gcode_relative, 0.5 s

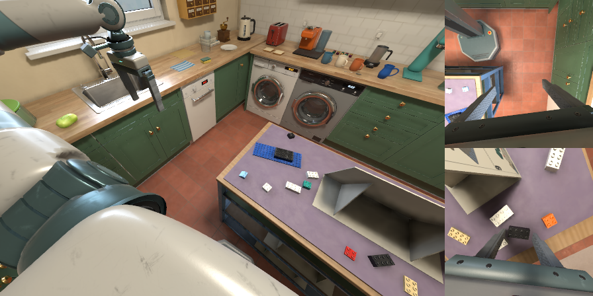R 545 -743 915, 0 0 -100, 68 -73 0, 74. L 400 542 1205, 0 0 -100, 0 100 0, 128. Base. Camera 119 39 1534, 54 32 -77, 51 -86 0

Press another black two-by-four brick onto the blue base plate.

T1 G91 G1 X-0.2 Y-0.5 Z-16.6
T2 G91 G1 X0.3 Y0.0 Z-0.1
